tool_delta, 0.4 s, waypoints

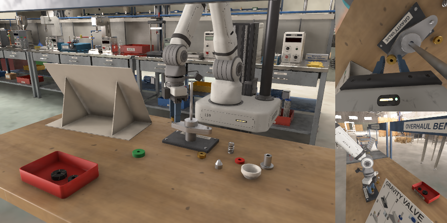R 24 333 944, 0 100 0, 34 0 -94, 35. Base. Camera 420, 0 31 95, 100 1 0

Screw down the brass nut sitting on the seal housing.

R499500499500500501465 B500500500
